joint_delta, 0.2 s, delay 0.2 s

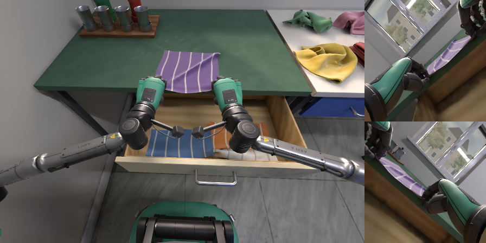R joints 52 52 -72 128 -32 -65 80, 551 -97 786, 71 0 -70, 69 17 70, 0, tips 16 45 121, 21 57 125, 4 57 125, -12 52 122, -28 54 109. L joints 46 49 -66 127 -33 -63 77, 552 93 784, 71 0 -70, -69 17 -70, 0, tips 16 -46 122, 21 -59 125, 4 -57 124, -12 -54 122, -28 -56 109. Torso joints 134. Base. Camera 197 3 1152, 52 3 -85, 4 -100 -1

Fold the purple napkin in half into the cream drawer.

R505501504506518497490500t501513494i499487495m500493497r500499500l500499500 L504499503506512496491500t502485494i499512496m501504499r500501500l500501500 B500500500
